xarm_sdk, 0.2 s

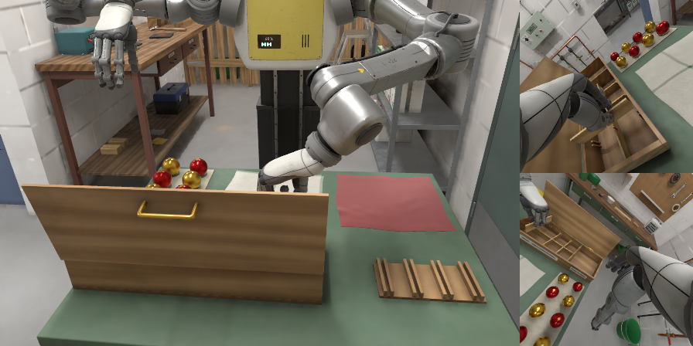R 492 -328 322, 0 0 -100, 100 0 0, 104, tips 9 -10 133, 25 112 135, 7 113 135, -11 113 131. L 709 25 114, 2 -6 -100, 5 100 -6, 0, tips 17 -43 134, 25 -58 135, 7 -57 135, -11 -46 60. Base. Camera 1345 72 539, -88 -12 -47, -11 99 -3
right.set_servo_cartesian([492.3, -328.2, 321.9, -179.9, -0.1, 90.0])
right.set_gripper_position(850)
right.move_thumb(8.8, -9.9, 133.1)
right.move_index(24.9, 112.2, 134.9)
right.move_middle(6.5, 112.7, 135.4)
right.move_ring(-11.4, 113.1, 131.4)
left.set_servo_cartesian([709.2, 25.4, 114.0, -176.5, 1.1, 176.9])
left.set_gripper_position(0)
left.move_thumb(17.3, -42.7, 133.5)
left.move_index(25.4, -58.1, 135.1)
left.move_middle(7.0, -57.0, 134.9)
left.move_ring(-10.8, -46.2, 60.0)
base.move(0.0, 0.0, 0.0)

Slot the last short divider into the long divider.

right.set_servo_cartesian([492.5, -328.5, 321.7, -179.9, -0.1, 90.0])
left.set_servo_cartesian([709.4, 25.7, 113.0, -175.2, 0.8, 175.9])
left.move_thumb(15.3, -61.8, 125.3)
left.move_index(23.4, -49.6, 132.2)
left.move_middle(6.0, -47.6, 129.8)
left.move_ring(-10.8, -46.0, 60.3)
base.move(0.1, 0.1, 0.0)
